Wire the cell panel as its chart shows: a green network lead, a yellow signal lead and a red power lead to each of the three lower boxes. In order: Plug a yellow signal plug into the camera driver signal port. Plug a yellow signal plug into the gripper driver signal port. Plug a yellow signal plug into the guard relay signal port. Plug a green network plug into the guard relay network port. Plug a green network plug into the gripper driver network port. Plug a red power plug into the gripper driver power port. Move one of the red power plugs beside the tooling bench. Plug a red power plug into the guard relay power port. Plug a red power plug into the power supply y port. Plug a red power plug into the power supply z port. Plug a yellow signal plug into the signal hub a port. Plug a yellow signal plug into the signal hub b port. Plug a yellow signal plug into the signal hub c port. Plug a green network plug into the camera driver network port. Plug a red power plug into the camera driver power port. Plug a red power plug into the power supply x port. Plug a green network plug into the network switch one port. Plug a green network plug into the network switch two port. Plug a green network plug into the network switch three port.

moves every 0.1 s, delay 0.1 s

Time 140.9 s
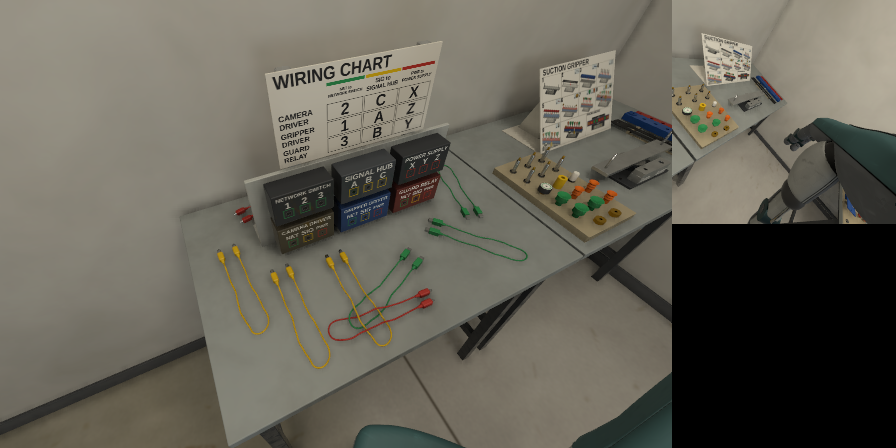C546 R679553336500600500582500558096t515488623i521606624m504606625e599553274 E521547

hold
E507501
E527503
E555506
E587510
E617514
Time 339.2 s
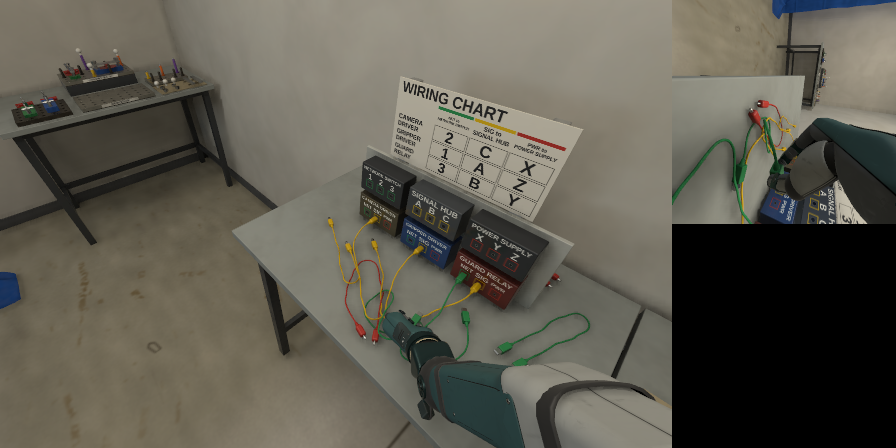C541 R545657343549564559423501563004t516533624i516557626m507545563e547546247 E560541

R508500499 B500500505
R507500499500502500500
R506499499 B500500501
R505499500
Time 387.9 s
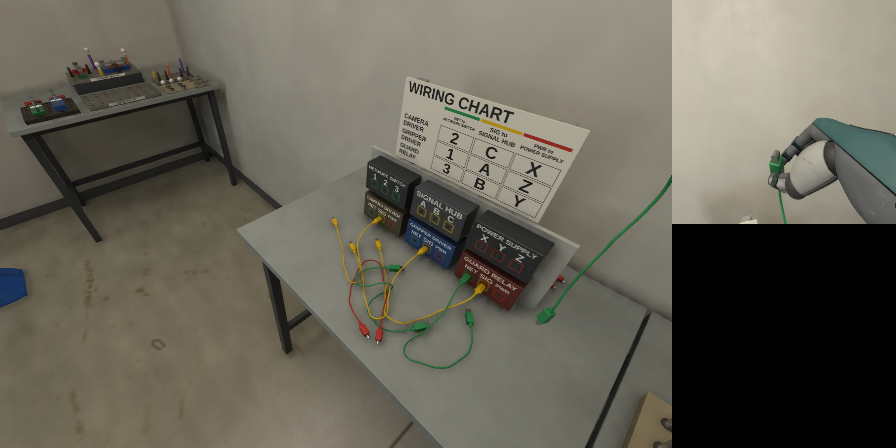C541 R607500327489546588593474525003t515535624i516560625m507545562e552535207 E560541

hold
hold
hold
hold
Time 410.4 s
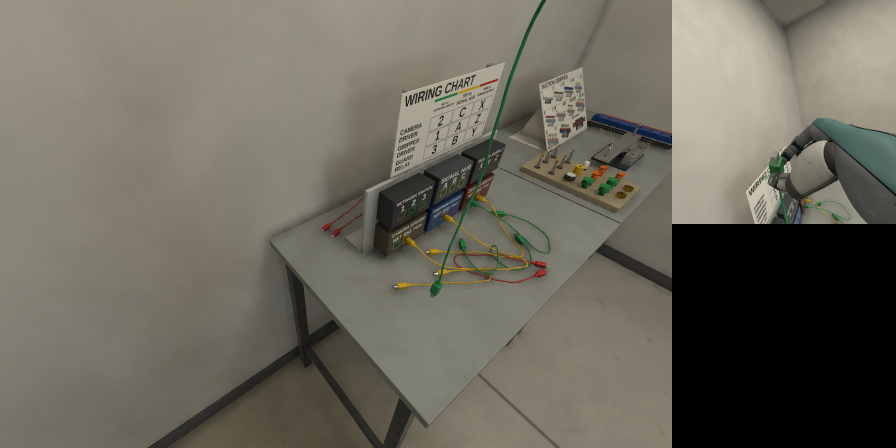C541 R556502341455547576576474560003t515535624i517559625m507545562e551535208 E560541

R492503513500498500500
R489504517500497500500
R485505520500497500500
R483507523500496500500
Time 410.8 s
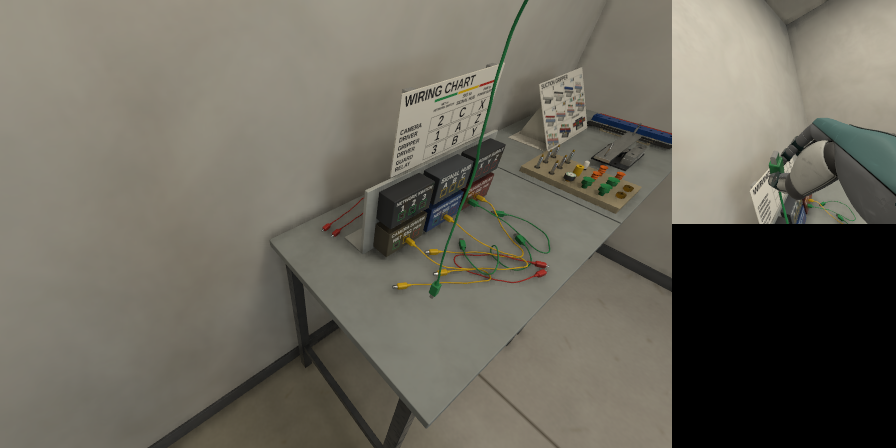C541 R553503346454547575574474562003t515535624i517559625m507545562e552536213 E560541

R483508524499496500500t503517494
R483509523499497501500t504521492i502481493
R483510522499497501500t503517494i501485494
R483511521500497500500
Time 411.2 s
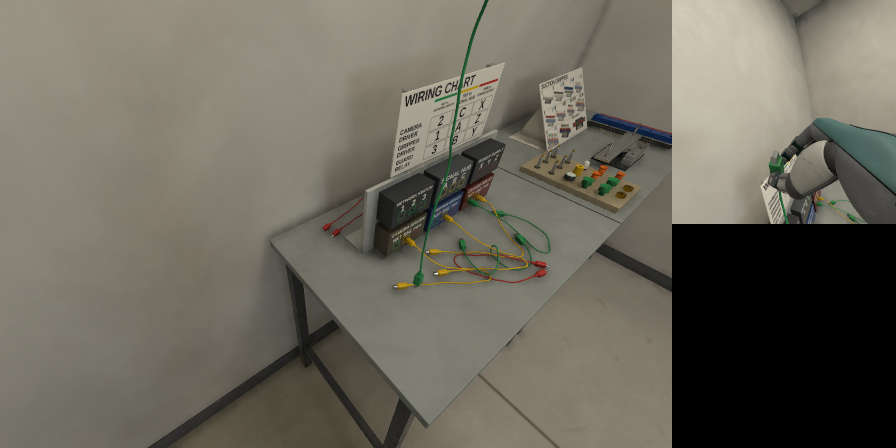C541 R546507355450548572571476566003t515535624i517560625m507545562e552537222 E560541

R483511521500497500500
R484513522499497500500
R484513522499497500500
R483514521499497500500
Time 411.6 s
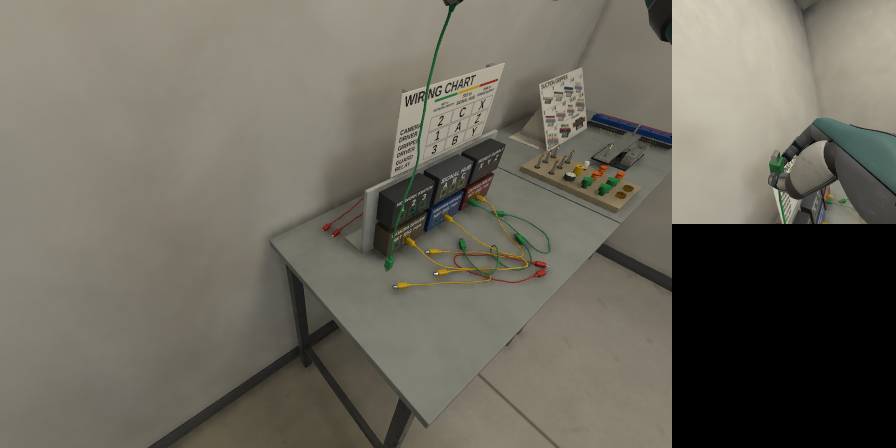C541 R539511364446549569568476570003t515535624i516560625m507545562e551539230 E560541

R483513520499497500500
R484513520499497500500
R484515520
R483517520499498501500t503519493i503483493
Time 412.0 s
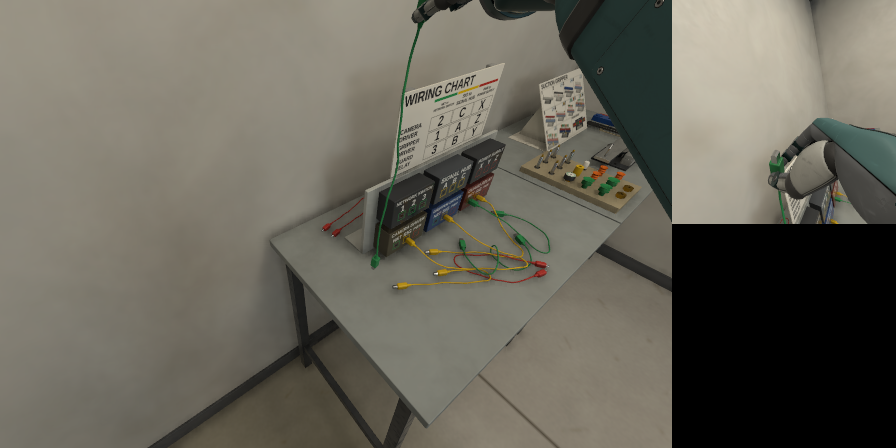C541 R532517373444551566565478573003t515535624i516560625m507545562e549542239 E560541

R484516519499498501500t503517494i503485494
R485517520499498500500
R487517519498498500500t502517494
R487517518498498500500
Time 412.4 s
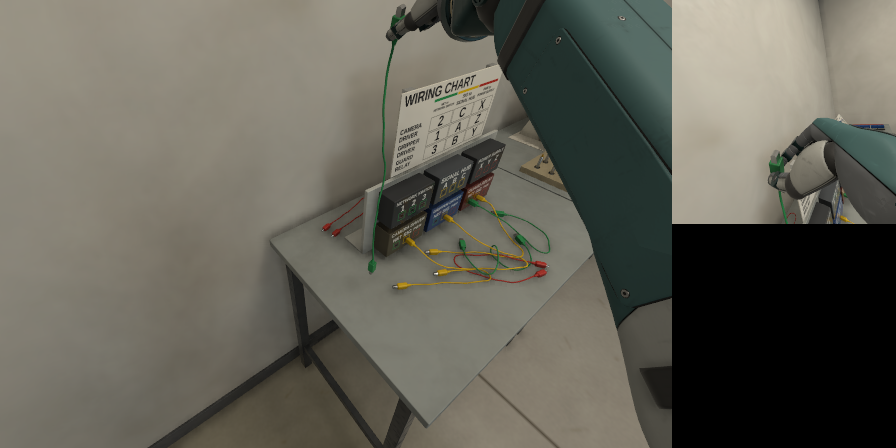C541 R525524381442551563562479575003t516535624i516560625m507545562e547546247 E560541

R489520514498498500500
R493525510498499500500
R498527504497500500500
R503528499497500500500
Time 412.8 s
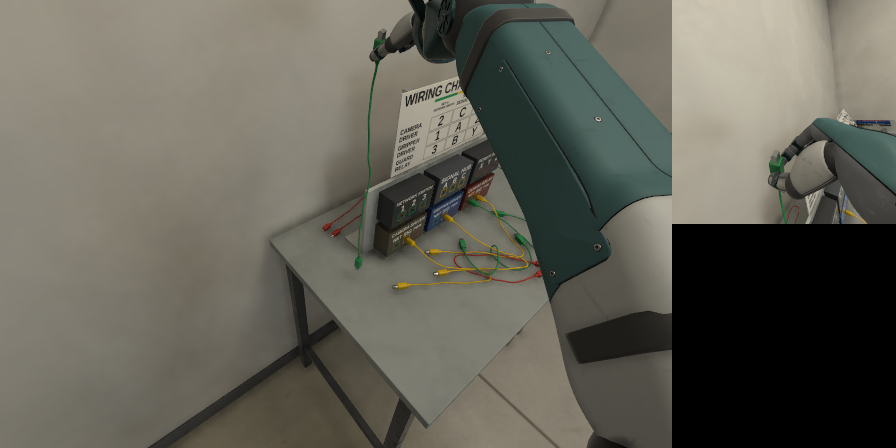C541 R521534387440554560561482577003t516535624i517560625m507545562e546549252 E560541

R506529496497501499500
R509529494496501499500
R511526491496501499500t502518493i502483494
R513523488496502500500t502517494i501485495
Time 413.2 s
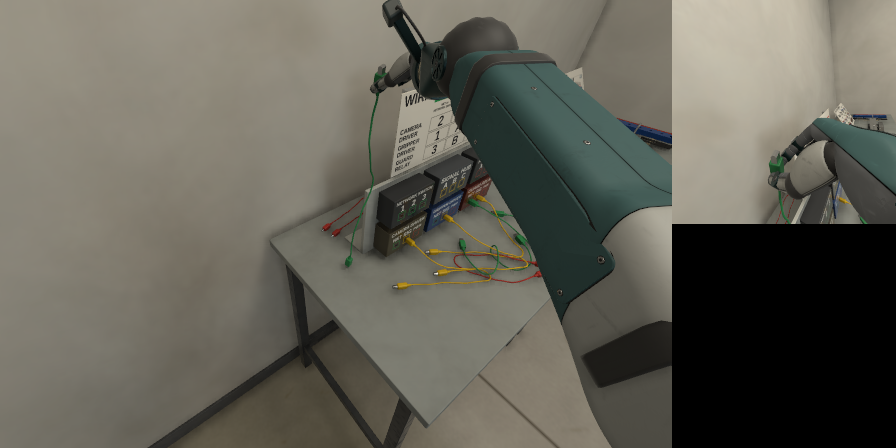C541 R523546387441557558561485577003t516535624i517560625m507545562e547547248 E560541

R515519485497502500500t502518493i502483493
R517516483497502500500t503522491i504479491
R518516482497503500500t503521492i504480492
R518516483497503500500t503522491i504479491
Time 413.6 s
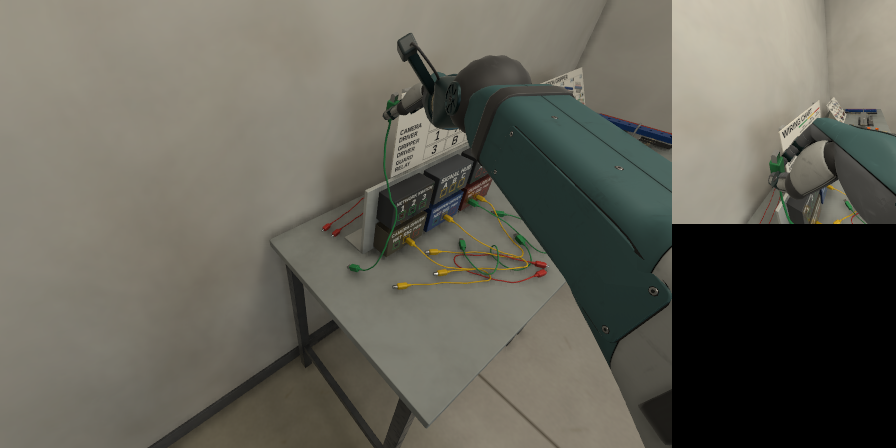C541 R529554381443559557564488576002t515535624i516560625m507545562e549543241 E560541

R518518484497503499500t504525489i504475489
R517519486497502499500t504529487i503472486
R516519486497502500500t504525489i504475489
R516519486497503500500t503524490i504477490
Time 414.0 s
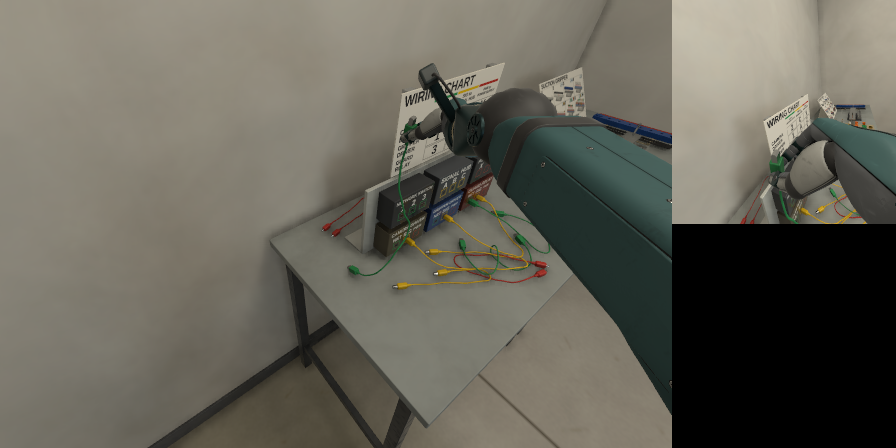C541 R536562374446562557567491574002t516536624i516560625m507545562e550540233 E560541

R516519485497503500500t503520492i504480492
R516519485498503500500t502515494i502484494
R516520485498503500500t503519493i500480492
R516521484497503500500t503515495i499484494
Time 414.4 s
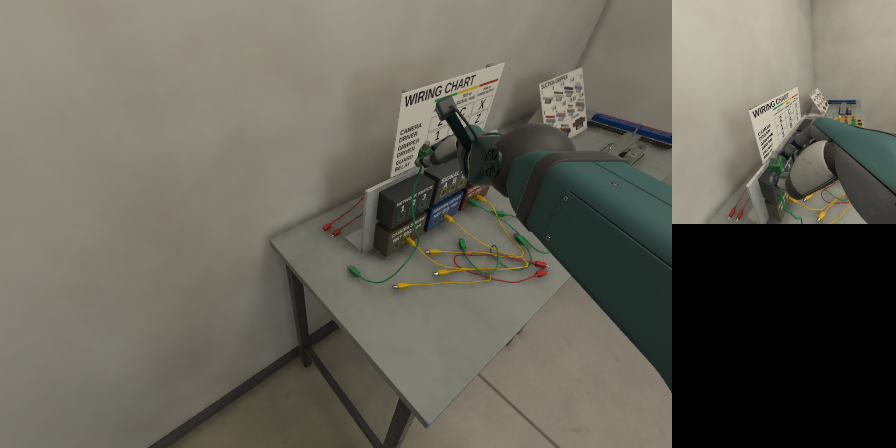C541 R542570368448563557570493571002t515536624i519560625m507545562e551538228 E560541

R515519486t504519493i502481492
R513516489498502499500t504518493i503483493
R510512493t503517494i503484494
R507509496499501500500t503516494i503485494
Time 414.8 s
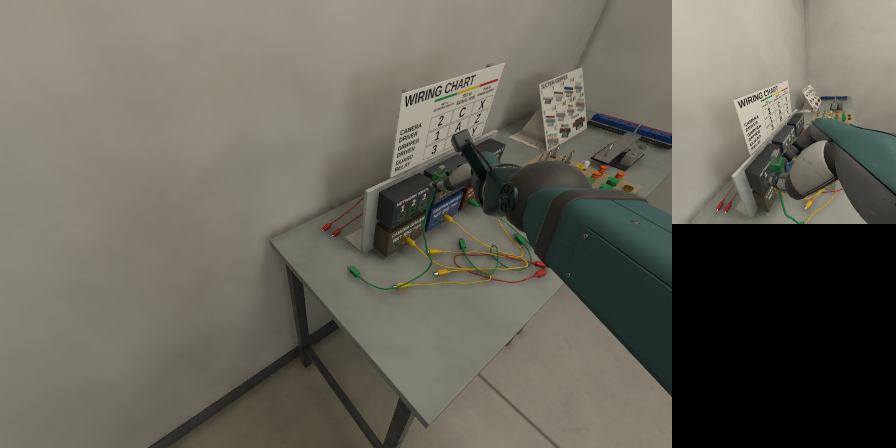C541 R548578363450565557572495569002t516535624i516560625m507545562e552537223 E560541

R504505498499501500500t502516494
hold
hold
hold
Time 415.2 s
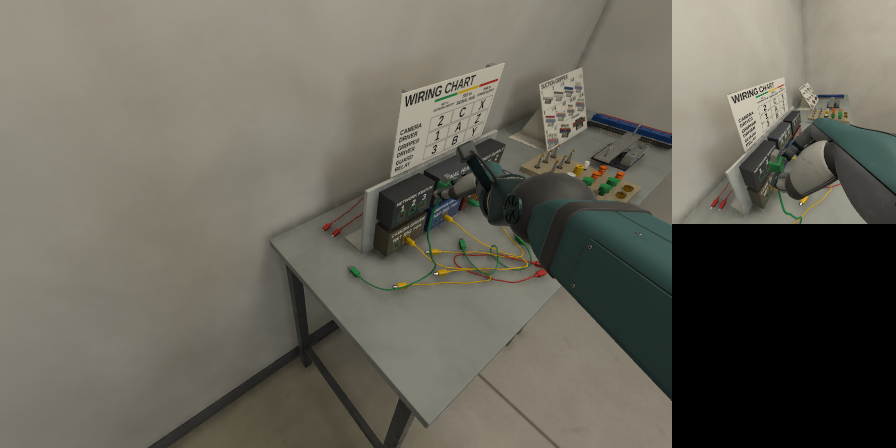C541 R550581361451566557573496568002t516535624i517560625m507545562e552537223 E560541

hold
hold
hold
R500500499
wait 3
R502503497
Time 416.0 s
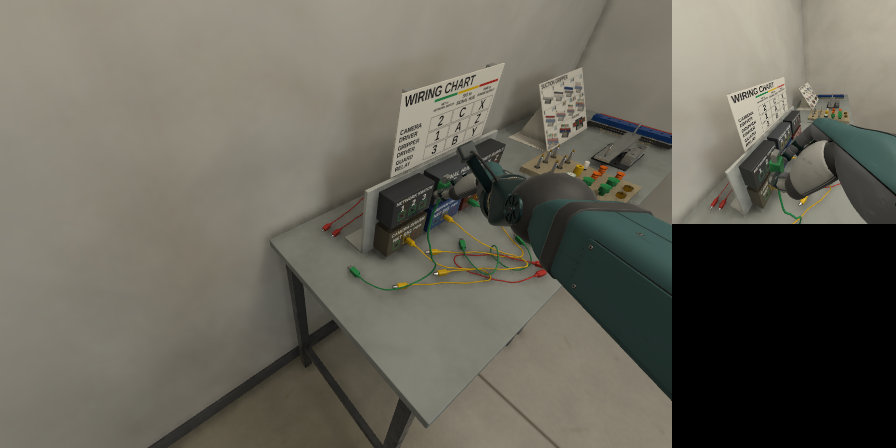C541 R550581361451566557573496568002t516535624i517560625m507545562e552537223 E560541

R503508494499500499500
R505513491498500498500
R507518490497499497500
R509522489497499495500
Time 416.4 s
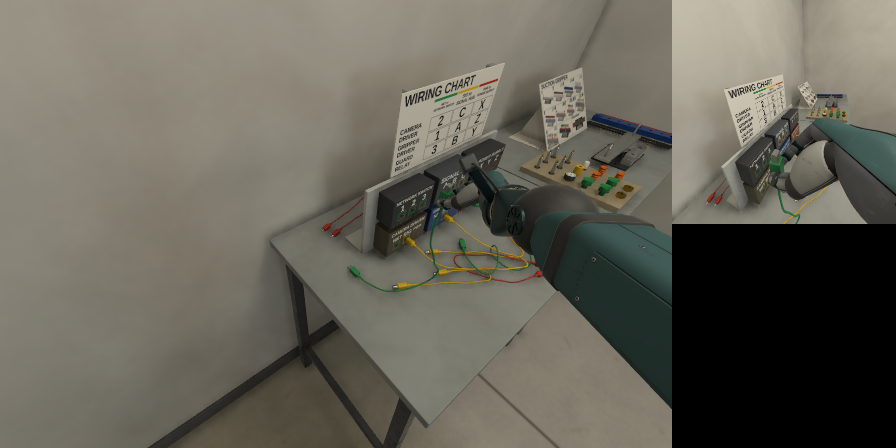C541 R552585359452568556573495568002t516535624i517560625m507545562e552537222 E560541

R511525487496498494500
R510526486496498493500
R509527486496497492500
R507527488497495490500
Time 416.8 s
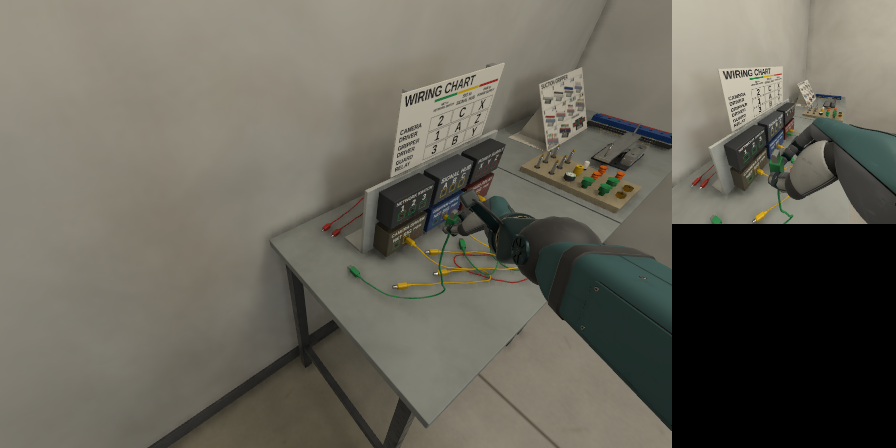C541 R556596353457575551570493571002t516535624i517560625m507545562e552536220 E560541

R505527490498493488500
R501524491498491487500
R498520490498491487500
R496516490499490487500
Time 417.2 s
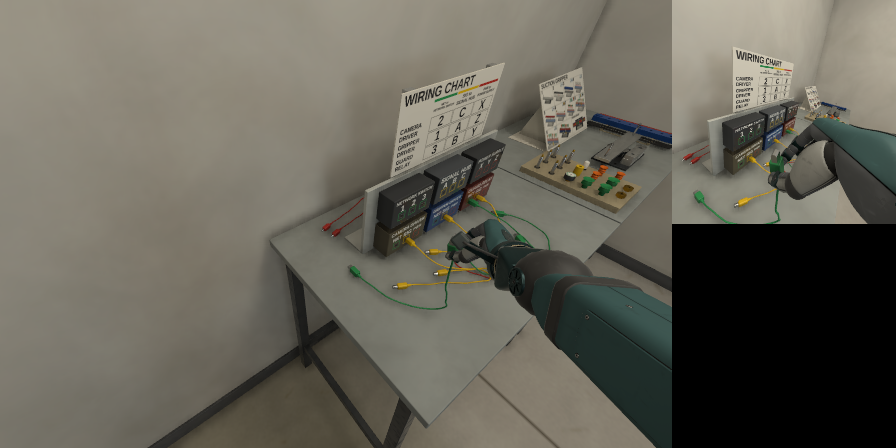C541 R558607349465583544560484578002t516535624i517560625m507545562e553536220 E560541

R495515490499490487500
R494515491499490488500
R493515491499490488500
R492515492499490488500
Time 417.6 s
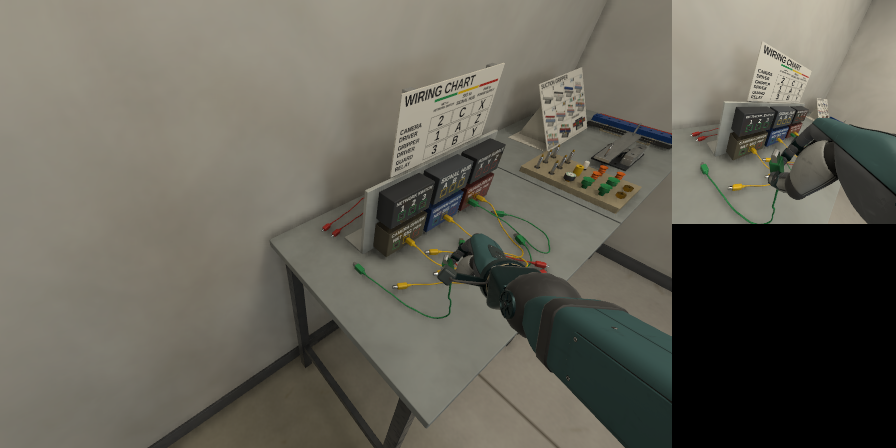C541 R556613344476589539545475586002t516535624i517560625m507545562e552536219 E560541

R492515494499490488500
R492515495498490488500
R491515496499489488500
R490514497499489488500
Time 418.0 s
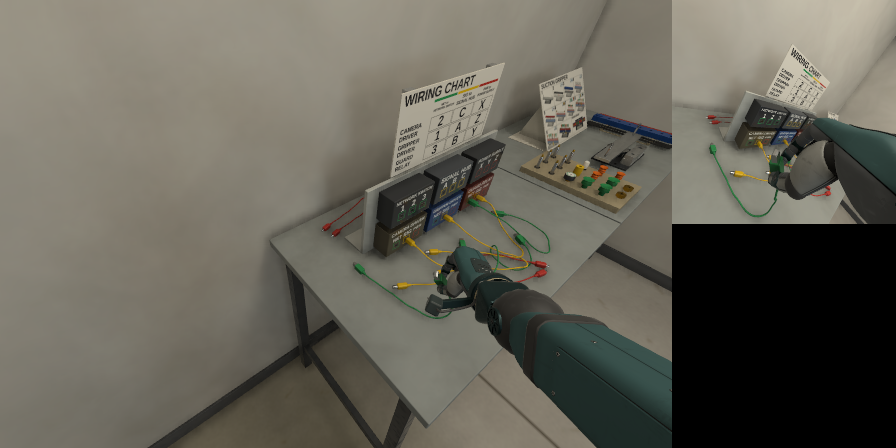C541 R553620342486593534526470592002t516535624i517560625m507545562e552536220 E560541

R489514497499489488500
R487514498500489489500
R486515498500489489500
R487515498500489489500
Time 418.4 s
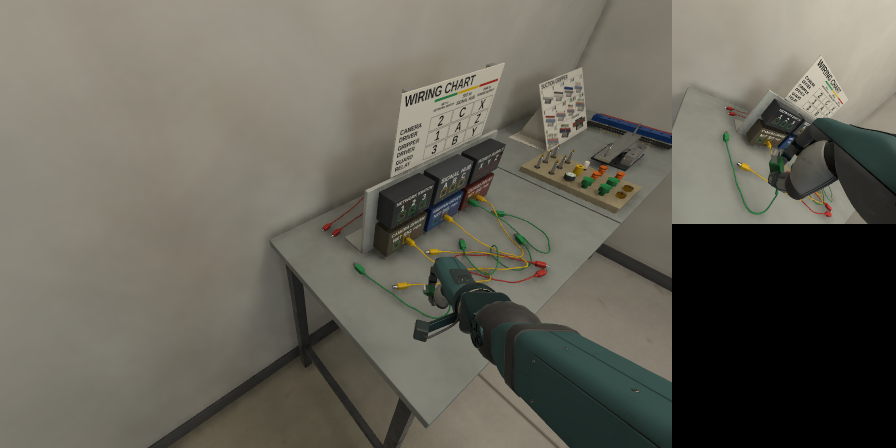C541 R549626341497594533506467594002t516535624i517560625m507545562e552537222 E560541

R487514498500489489500
R487513498500489489500
R486513499500488489500
R485514501500488489500
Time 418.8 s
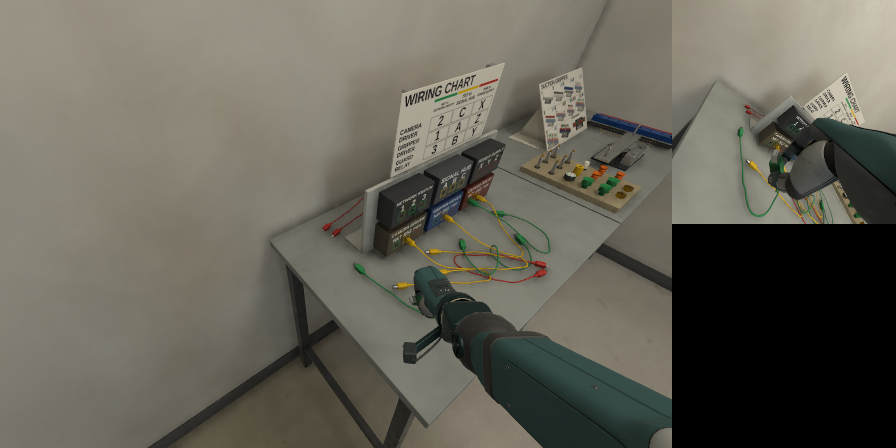C541 R544632340508594533485468594002t516535624i517560625m507545562e551538225 E560541

R485515502501488489500
R486515502501488489500
R487515502501489489500
R488515502501489489500
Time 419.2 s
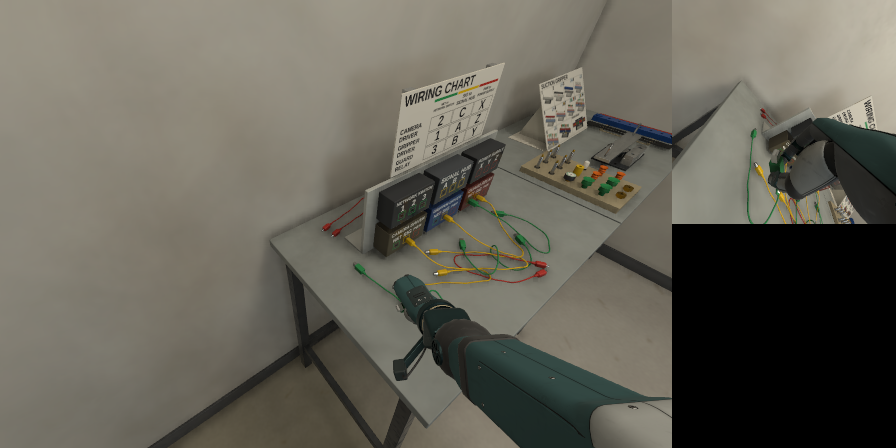C541 R539638341518591536465472589002t516535624i517560625m507545562e549539230 E560541

R488515503501489489500
R488514504501489489500
R487514505502489488500
R487513506502489488500
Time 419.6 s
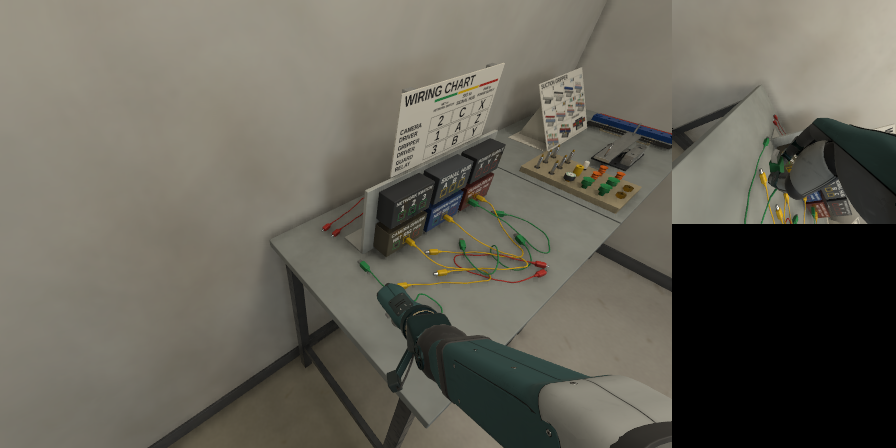C541 R535644342527587541447478582002t516535624i517560625m507545562e547541236 E560541

R488513506502489489500
R487513507502489489500
R486514508502489489500
R485515510502489489500
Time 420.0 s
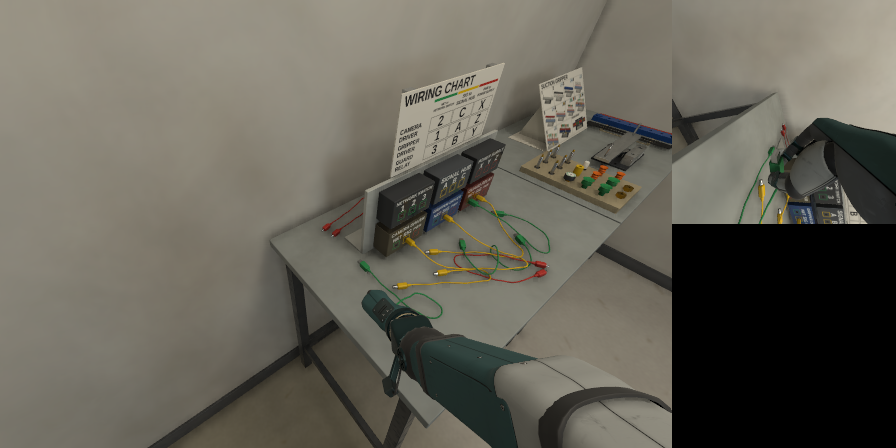C541 R530650346534581549431486571002t516535624i517560625m507545562e545544242 E560541

R484515512502489489500
R483517514502489490500
R481518516502490491500
R482520517502492494500
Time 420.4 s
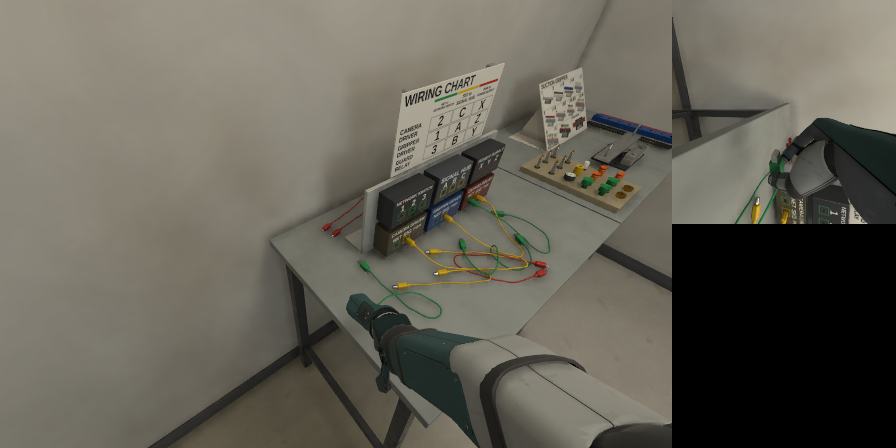C541 R524656352538573556420496560002t516535624i517560625m507545562e542548250 E560541

R483520518501495497500t501517494i502482493
R482520518501496498500
R482519519501496499500
R484517518501497499500t502521492i504479491
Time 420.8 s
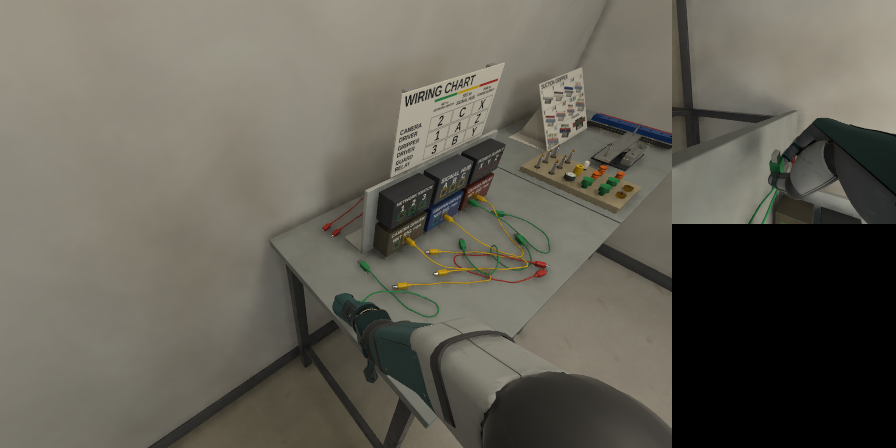C541 R516665359537571560415499553002t516535624i516560625m507545562e537556259 E560541

R487513515t503525490i505475489
R490510511500498500500t502524490i504476489
R492507507t502516494i503483494m500500499
R495504504t501515495i502484494
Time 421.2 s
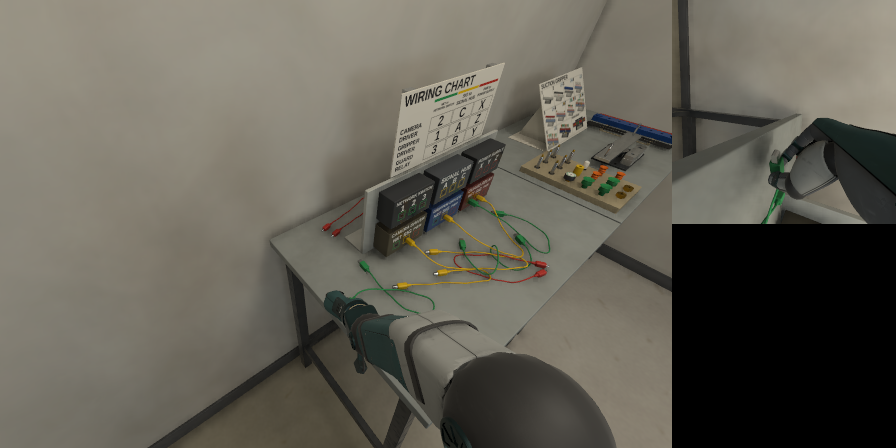C541 R512670366537570561414500551002t515536624i518560625m507545562e534562266 E560541

Rt502515495
Rm500500501
hold
hold
